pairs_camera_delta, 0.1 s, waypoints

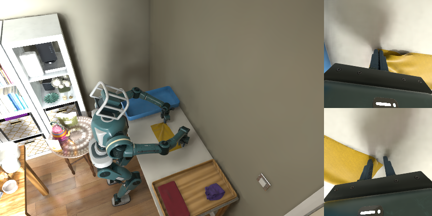R 172 326 1993, -5 68 73, 92 31 -23, 30. L 29 131 2160, -4 68 73, 38 69 -62, 2. Base. Camera 2451, 4 -68 -73

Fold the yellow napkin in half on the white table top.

R: position x=-2 y=-1 z=+0 rotation rx=+0.0 ry=-0.1 rz=-0.8 grip=-11 | L: position x=+0 y=+0 z=+0 rotation rx=+0.1 ry=+0.0 rz=+0.0 grip=-2 | base forward=+0 left=+0 turn_left=+0.0
